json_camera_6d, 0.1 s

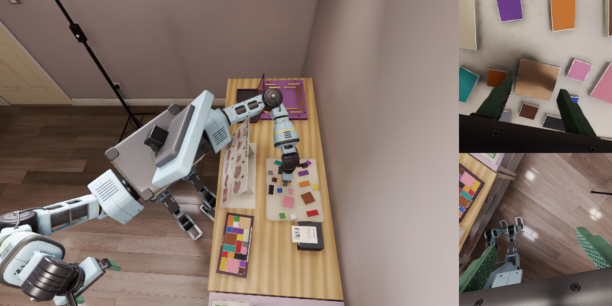R -378 375 720, 7 51 86, -72 62 -30, 110. L 304 139 1368, 7 50 86, -13 86 -49, 63. Base. Camera 1310, -7 -51 -86
{"right": {"position": [-0.378, 0.375, 0.720], "rotation": [0.685, 0.600, -0.413, -0.724, 0.619, -0.302], "gripper": 0.110}, "left": {"position": [0.304, 0.139, 1.368], "rotation": [0.989, 0.079, -0.127, -0.132, 0.860, -0.493], "gripper": 0.063}, "base": [0.000, 0.000, 0.000]}

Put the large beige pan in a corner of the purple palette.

{"right": {"position": [-0.378, 0.375, 0.720], "rotation": [0.685, 0.600, -0.413, -0.724, 0.620, -0.302], "gripper": 0.110}, "left": {"position": [0.305, 0.141, 1.370], "rotation": [0.988, 0.078, -0.130, -0.134, 0.857, -0.497], "gripper": 0.063}, "base": [0.000, 0.000, 0.000]}
